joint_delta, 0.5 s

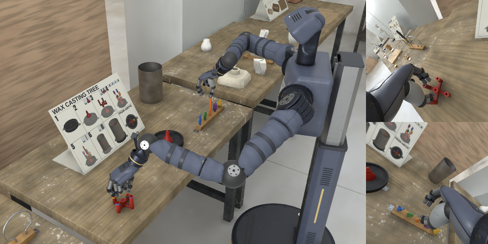R joints 86 44 -84 130 -126 103 -80, 464 -149 968, 0 0 -100, 95 -32 0, 31, tips 15 24 124, 23 70 126, 6 69 125, -10 40 66, -22 39 60. L joints 48 48 -32 73 31 -76 45, 647 494 874, 0 0 -100, -79 -61 0, 30, tips 15 -24 124, 23 -69 125, 6 -69 125, -10 -40 66, -21 -39 60. Torso joints 652. Base. Camera 160 1525 1887, 20 -82 -54, -97 -24 0

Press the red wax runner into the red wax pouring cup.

R500500500499499499499500t500500500i500500500m500500500r500500500l500500500 L479488496479489535505501t500500500i500500500m500500500l500500499 B500500500
